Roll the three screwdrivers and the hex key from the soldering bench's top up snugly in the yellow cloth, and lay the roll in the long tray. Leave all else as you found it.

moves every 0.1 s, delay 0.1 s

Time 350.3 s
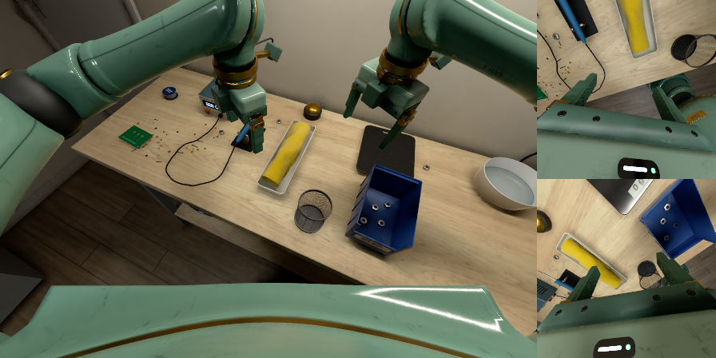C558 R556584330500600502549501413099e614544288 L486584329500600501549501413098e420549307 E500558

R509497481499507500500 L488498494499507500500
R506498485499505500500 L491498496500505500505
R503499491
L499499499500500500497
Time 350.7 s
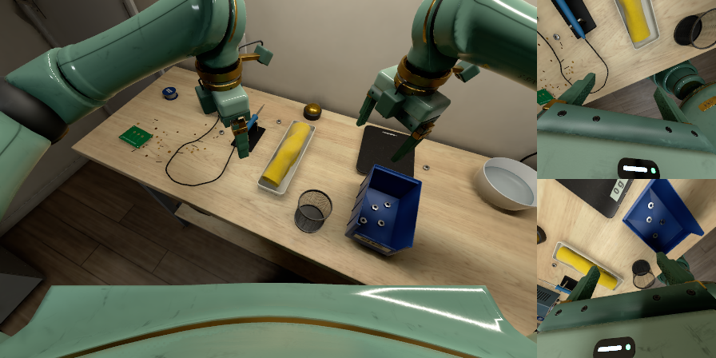C558 R559583323500600501543501410099e619542284 L482584327500600501542501409103e416549306 E500558

hold
hold
hold
hold
E493498
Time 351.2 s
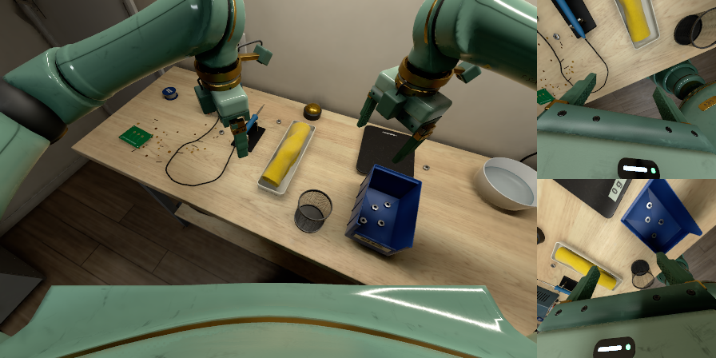C558 R559584323501600501543500410099e619542284 L482584327500600501543500410100e416549306 E500558

E473493
E442486
E409478
E381472
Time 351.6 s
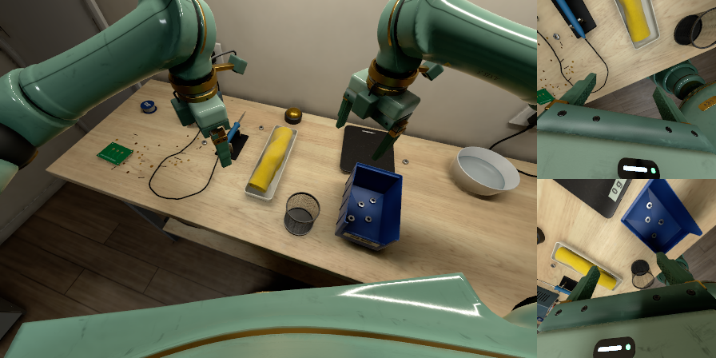C555 R539585332500600501560500420099e605543306 L463585320500600501560500420100e403550286 E488555

E363467
E356465
E361466
E379471
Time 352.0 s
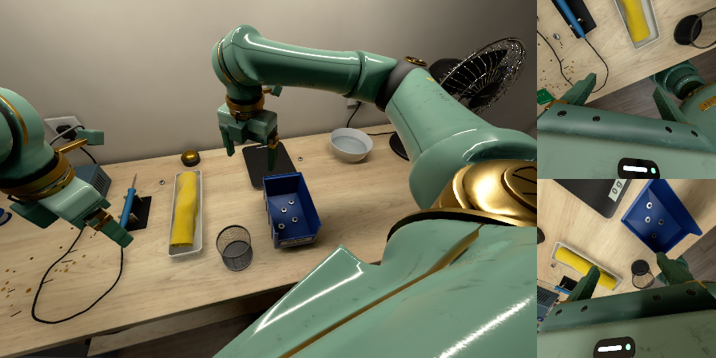C547 R474588334500600501595500469099e543546351 L419588281500600500595500469100e389553218 E453547

E407478
E442486
hold
hold
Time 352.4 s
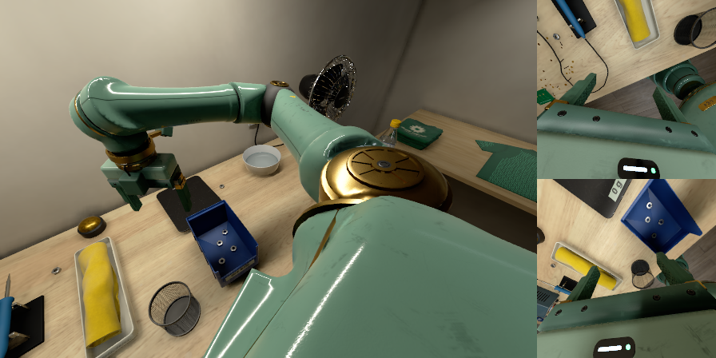C543 R441589319500600501600500501099e502547357 L406589251500600500600500501100e398555182 E435542

hold
hold
hold
hold
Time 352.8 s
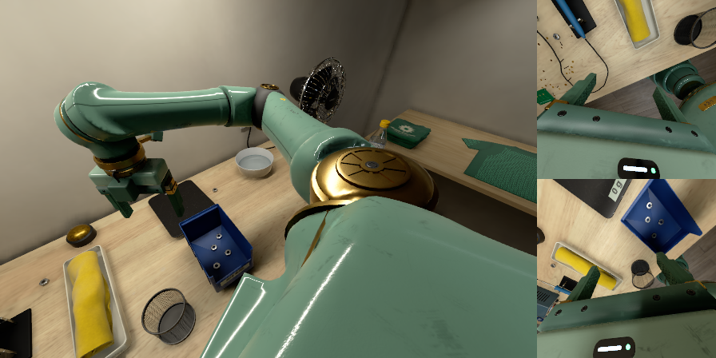C542 R440589319500600501600500502099e500548357 L406589250500600500600500502100e398555181 E434542

hold
hold
hold
hold
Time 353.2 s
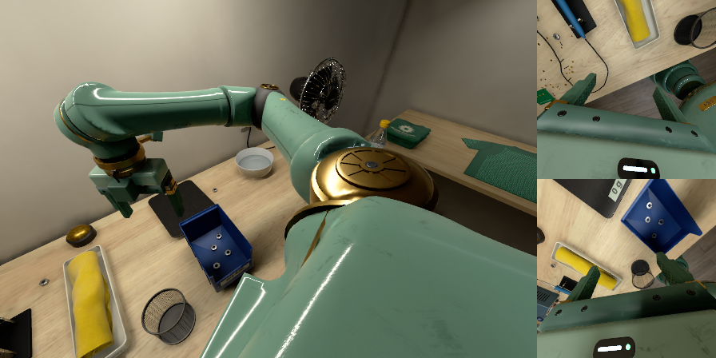C542 R440589319500600501600500502099e500548357 L406589250500600500600500502100e398555181 E434542

hold
